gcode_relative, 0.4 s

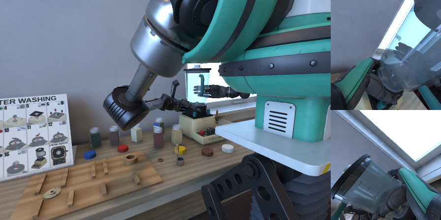R 523 -133 238, 16 99 0, 99 -16 1, 96, tips 16 -20 120, 21 109 123, 5 109 124, -12 106 122, -28 105 101. L 525 -105 142, -23 -90 -37, -97 25 0, 96, tips 14 10 123, 21 -105 124, 4 -103 126, -13 -101 121, -28 -105 101. Base. Camera -214 372 343, 90 -36 -24, -38 -92 -3

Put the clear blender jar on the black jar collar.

T1 G91 G1 X-5.0 Y1.1 Z0.9 A0.2 B0.0 C-14.0 S96.0
T2 G91 G1 X0.0 Y0.0 Z0.0 A0.0 B0.0 C0.0 S83.7
